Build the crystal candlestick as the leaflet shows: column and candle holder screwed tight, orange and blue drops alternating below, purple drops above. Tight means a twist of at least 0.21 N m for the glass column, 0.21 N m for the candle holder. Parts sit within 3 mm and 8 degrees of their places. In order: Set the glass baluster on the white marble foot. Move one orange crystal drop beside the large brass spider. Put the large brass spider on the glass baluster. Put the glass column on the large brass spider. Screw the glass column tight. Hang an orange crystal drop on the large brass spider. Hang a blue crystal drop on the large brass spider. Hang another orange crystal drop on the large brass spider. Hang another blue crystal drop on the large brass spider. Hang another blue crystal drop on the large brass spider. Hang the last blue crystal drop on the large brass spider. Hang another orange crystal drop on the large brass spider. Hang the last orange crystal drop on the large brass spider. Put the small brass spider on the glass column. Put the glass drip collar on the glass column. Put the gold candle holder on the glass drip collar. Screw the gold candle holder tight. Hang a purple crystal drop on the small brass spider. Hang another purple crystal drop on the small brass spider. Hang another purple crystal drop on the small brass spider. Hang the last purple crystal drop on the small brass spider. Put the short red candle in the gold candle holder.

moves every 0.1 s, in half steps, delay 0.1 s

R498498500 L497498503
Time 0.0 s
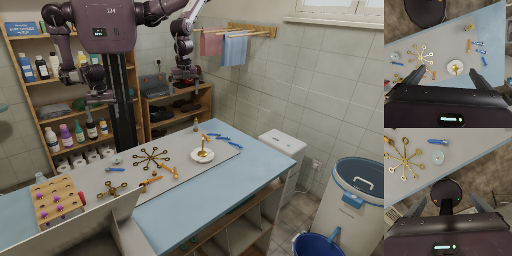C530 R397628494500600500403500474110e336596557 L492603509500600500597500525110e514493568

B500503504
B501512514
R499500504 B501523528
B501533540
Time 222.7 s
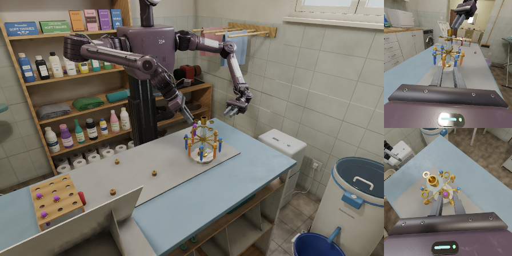C530 R500618473557582499495503400025e386545484 L549639527440516421420500560025e559574638

R395512423509530512500e449502511
R397512425508530510500e454506513
R397514425506530509500e452512513
R395516427504530509500e458510514
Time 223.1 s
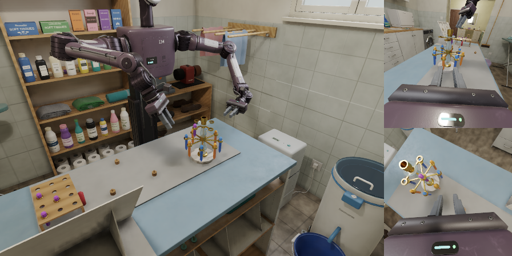C530 R477619458549587493472508404025e373545488 L549639527440516421420500560025e559575638

R396516429505530511500
R402516430504532509500
R402518430504532509500
R398520431504532509500
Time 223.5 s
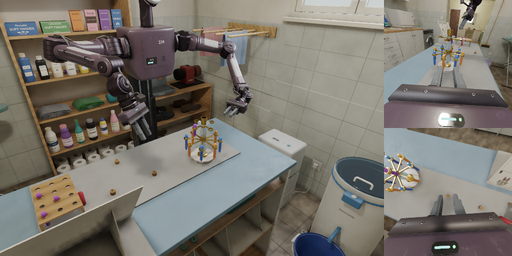C530 R454623441540590486450509414025e364548491 L549639527440516421420500560025e559575638

R398520429502532508500e483502508
R395518425501532506500
R397516427499532506500
R398518431500532508500
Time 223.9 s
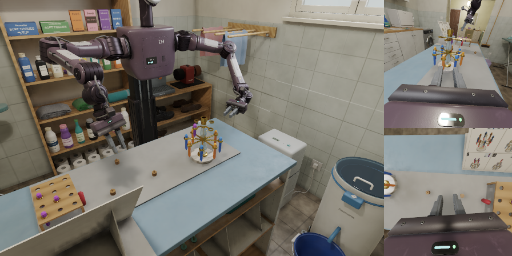C530 R431627425531593480430508429025e359550493 L549639527440516421420500560025e559574638

R402518430499532506500
R404518429499532504500
R400516430497534505500e520498489
R399516433497532505500
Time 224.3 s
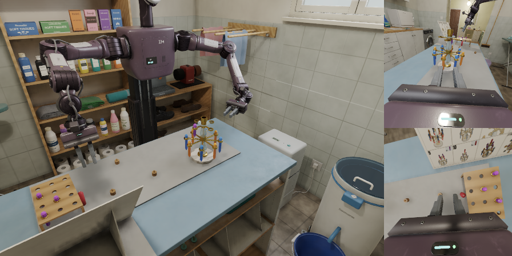C530 R409632409521594474414505449025e359552493 L549639527440516421420500560025e559574638

R411522440495528505500
R428534453495526503500
R454532467497518503500
R475524481498510502500
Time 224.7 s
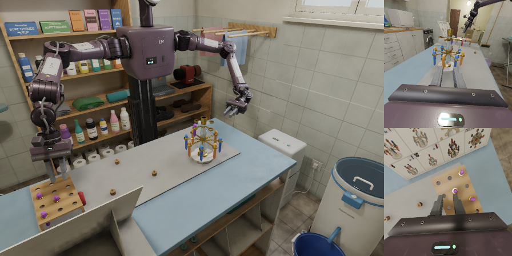C530 R388638396512594468405501469025e364554490 L549639527440516421420500560025e559574638

R492514492498506500500
R498508498
R501502504
hold
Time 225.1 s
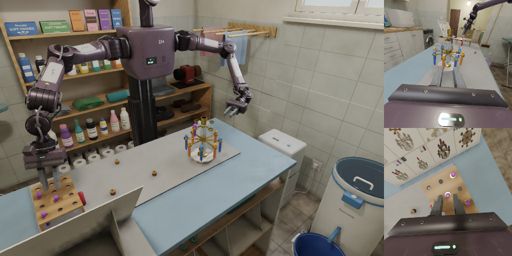C530 R385642392509594467403501474025e368556488 L549639527440516421420500560025e559574638

hold
hold
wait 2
R503496505
hold
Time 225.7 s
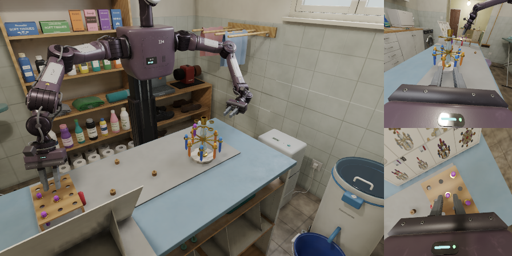C530 R385643393509594467403501474025e367556488 L549639527440516421420500560025e559574638

hold
hold
R500508502
R502518500
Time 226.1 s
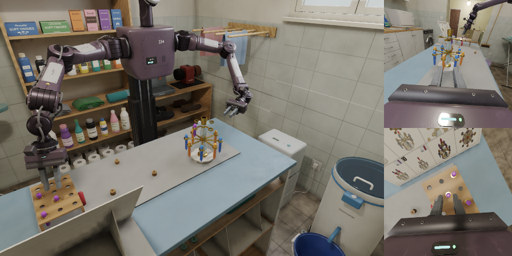C530 R385643393509594466403501474025e367556488 L549639527440516421420500560025e559574638

R502528498
R500536498
R502532498
R502520500
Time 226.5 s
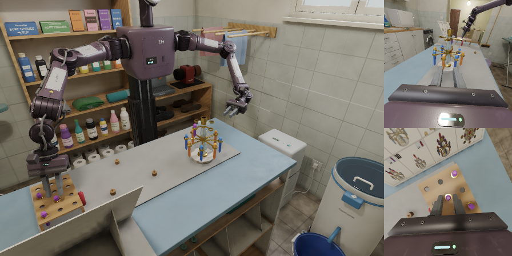C530 R386650392509594467403501474025e370560487 L549639527440516421420500560025e559574638

R500510502
R500506502
hold
hold
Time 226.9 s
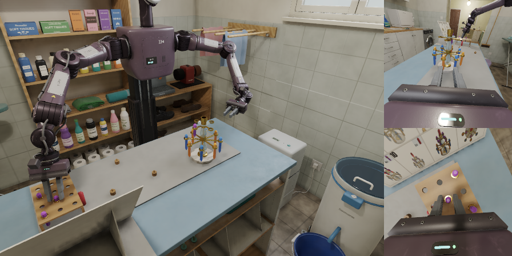C530 R386653391509594467403501474025e373562486 L549639527440516421420500560025e559574638

hold
R499498504500500500482
hold
hold
R501496504
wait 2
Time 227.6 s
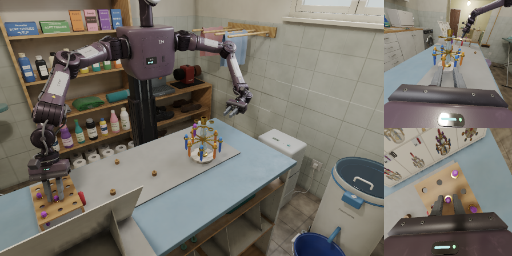C530 R386653391509594467403501474017e373562486 L549639527440516421420500560025e559574638

hold
hold
R499490504
R498480502
R499462504
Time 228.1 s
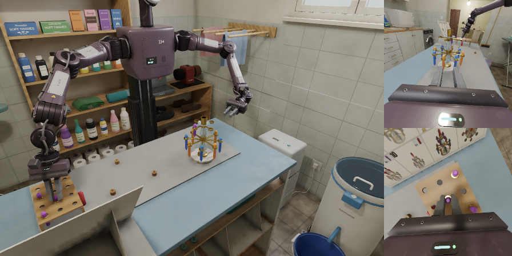C530 R386652391509594467403501474014e373562486 L549639527440516421420500560025e559574638

R501442506
R501438504
R499454504
R499472504
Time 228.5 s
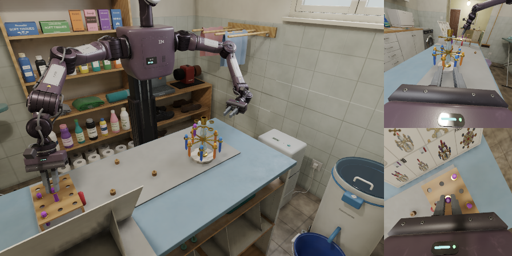C530 R386642391509594467403501474014e370557487 L548639527440516421420500560025e559574638

R500482502
R500490502
hold
R499496504
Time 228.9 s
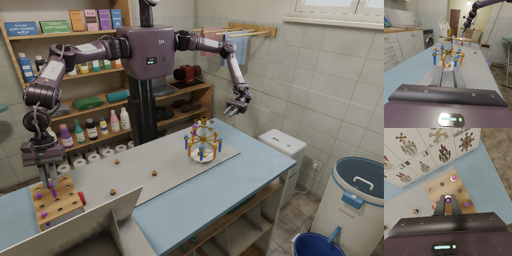C530 R386638391509594467403501474014e370556487 L549639527440516421420500560025e559574638

hold
hold
R506488507500498500500
R515476513
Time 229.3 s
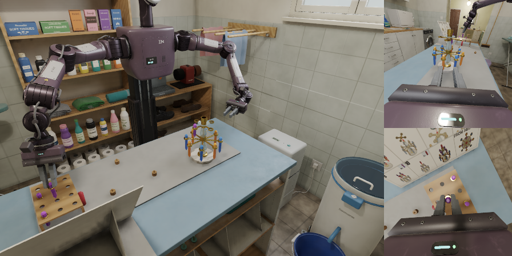C530 R386638391509594467403501474014e370556488 L549639527440516421420500560025e559574638

R537462528500494500500
R559454544500492500500
R581460558500490500500
R599470564500490500500
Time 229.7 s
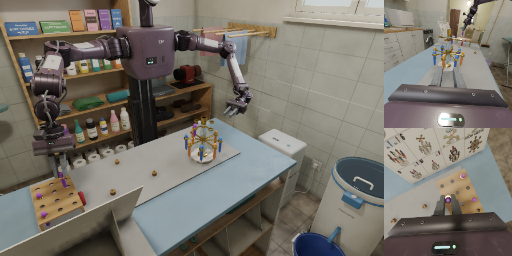C530 R396630397511594467405501470014e365552490 L548639527440516421420500560025e559574638

R603476567502490500500e506486499
R603478567502488500500e515484495
R601478567500488500500e517486494
R599478568500488500500
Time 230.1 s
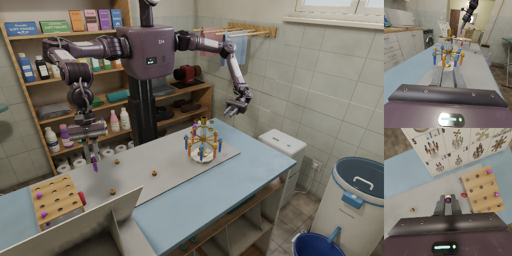C530 R419625411513594468408500462014e363550491 L549639527440516421420500560025e559574638

R603476567502488500500
R608478568502488500500
R612476567500488498500e556480483
R610476567500490500500e562474486
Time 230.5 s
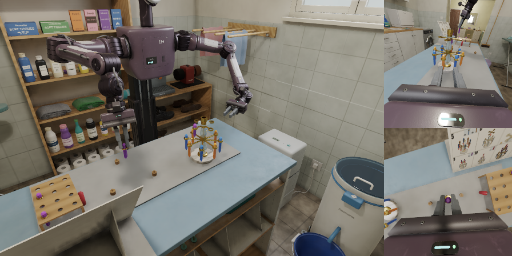C530 R443620425516594470411500453014e370547488 L549639527440516421420500560025e559574638

R603474567500490500500
R599476566500488498500
R599478564500488498500
R600478561500488500500e583480496
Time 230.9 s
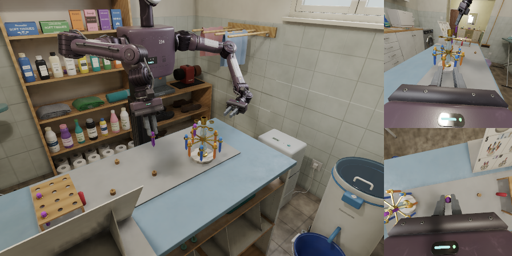C530 R467615439519594471416501446014e383543486 L549639527440516421420500560025e559574638

R600480563500488500500e586478501
R599480566500490498500e585484505
R600478570500490498500e589488511
R602474571500488498500e597484519
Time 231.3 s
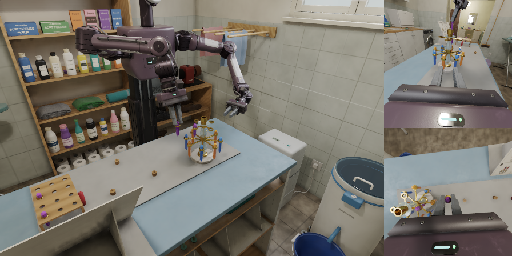C530 R490611453522594472420501439014e400538485 L549639527440516421420500560025e559574638

R604474569498488498500e598486527
R600478563498488498500e597478538
R588494554500490498500e586486538
R569510544500492498500e571502531
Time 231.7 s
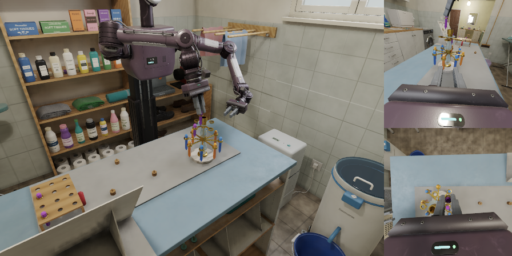C530 R514606467524593474426500432014e421534491 L549639527440516421420500560025e559574638

R542522530500494498500
R520522516500496498500
R506514507
R498508502
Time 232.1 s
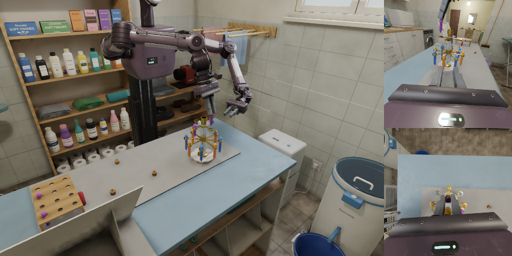C530 R523611473526593474429501430014e431535495 L549639527440516421420500560025e559574638

R497504503
hold
hold
hold
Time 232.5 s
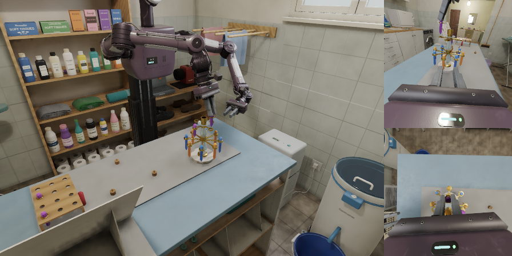C530 R524612473526593474429501430014e432536495 L549639527440516421420500560025e559574638

hold
hold
R496498499
R491498498
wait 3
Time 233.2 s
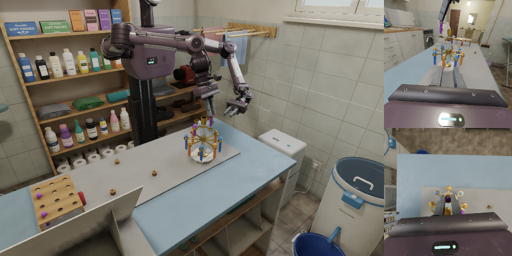C530 R523612473526593474429501430014e431536494 L549639527440516421420500560025e559574638

R496502501503500503500
R498508500503500505500
R498520500
R498528500
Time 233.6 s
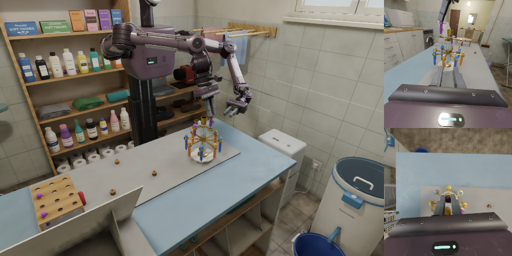C530 R523613473524594476429500430014e433536495 L549639527440516421420500560025e559574638

R496536501
R496542501
R496540501
R496534501
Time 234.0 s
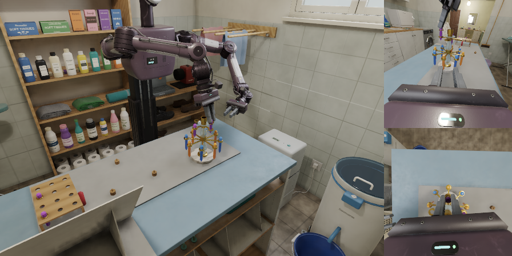C530 R523621473524594476429500430014e434541494 L549639527440516421420500560025e559574638

R496522501
R496510501502500500514
R496502501502500500511
hold
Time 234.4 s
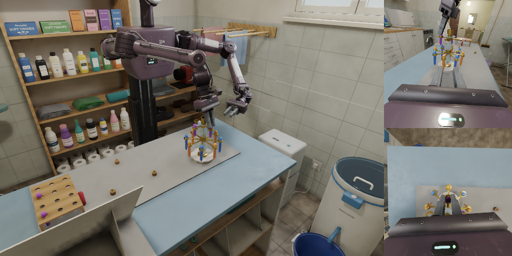C530 R523627473524594476429500430014e434544494 L549639527440516421420500560025e559574638

hold
hold
hold
hold
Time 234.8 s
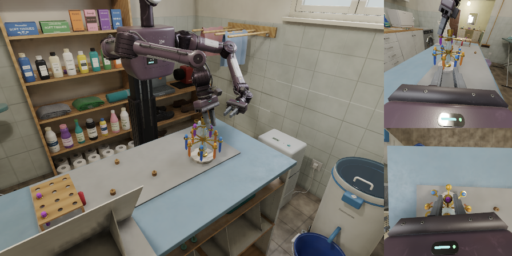C530 R523627473524594477429501430025e434544494 L549639527440516421420500560025e559574638

hold
R493486504e505490505
R487470505
R473450498500506500500
R454440486502512502500
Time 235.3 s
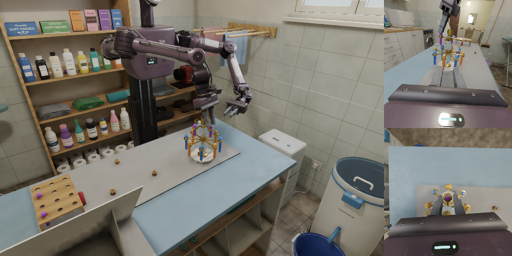C530 R522624473524594477429501430025e433541494 L549639527440516421420500560025e559574638

R425462468502518502500
R399494451504526501500e432494472
R384510442505528503500
R384512442503526503500
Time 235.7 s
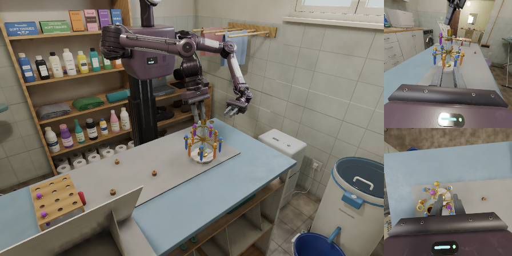C530 R507616467520595475420501440025e420537489 L549639527440516421420500560025e559574638

R387514444502526502500
R389516443502526502500e425510486
R386516442502528502500e426508492
R384514440502528502500e427512496
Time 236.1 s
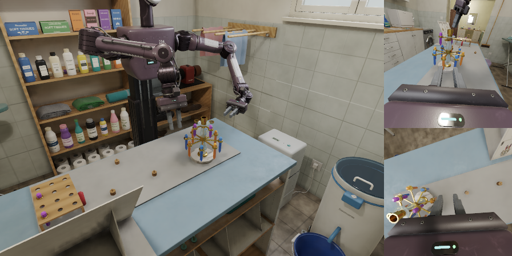C530 R482620454513596474409501458025e401539485 L549639527440516421420500560025e559574638

R382516441500526502500e430516499
R384516442500526502500e437514504
R386514442500526502500
R386512440498528502500
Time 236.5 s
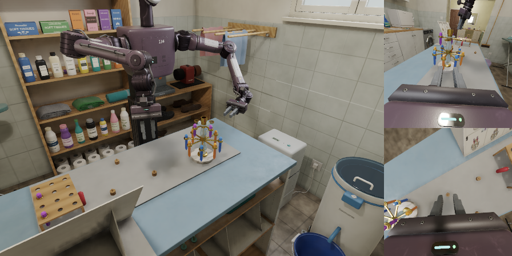C530 R456623441507596473402501478025e384542485 L549639527440516421420500560025e559574638

R383514438498528502500
R384516440498526502500
R384516440498526502500e463514510
R386516442498528500500e473510508
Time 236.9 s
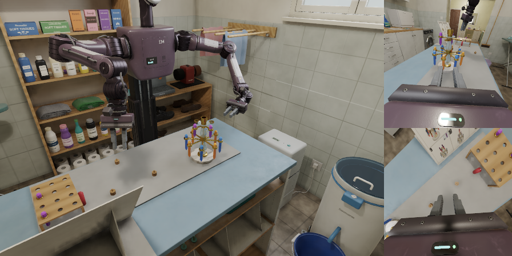C530 R430627427500596472400499499025e371547488 L549639527440516421420500560025e559574638

R389516443496528501500e479510507
R391516443496526501500e485510505
R391516443496526501500
R389514443496526501500
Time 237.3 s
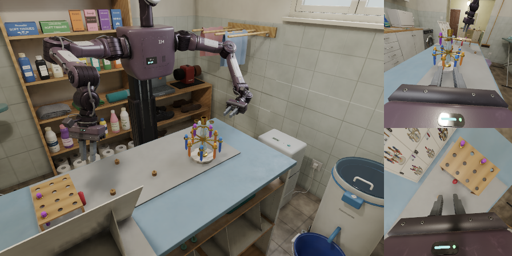C530 R405631414493596471402499519025e364549491 L549639527440516421420500560025e559574638

R386514442494526501500
R391516443494526501500
R407522451494524501500
R428526463494520501500
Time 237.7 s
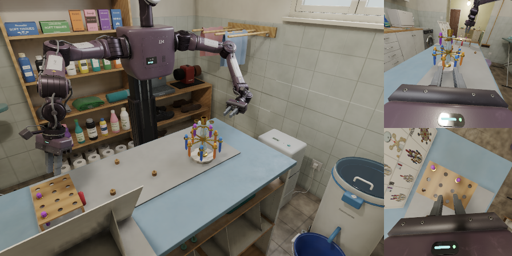C530 R379635401487595471408499539025e364553490 L549639527440516421420500560025e559574638

R456528477496514501500
R481524490496508501500
R496516499498504500500
R500510502
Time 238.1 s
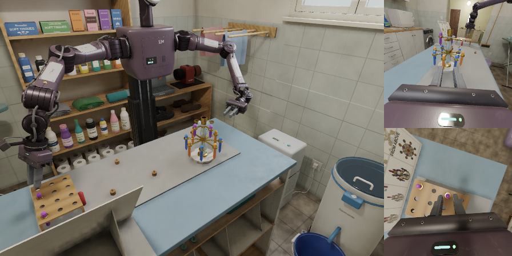C530 R368642395483594470413500549025e369557488 L549639527440516421420500560025e559574638

hold
hold
hold
hold
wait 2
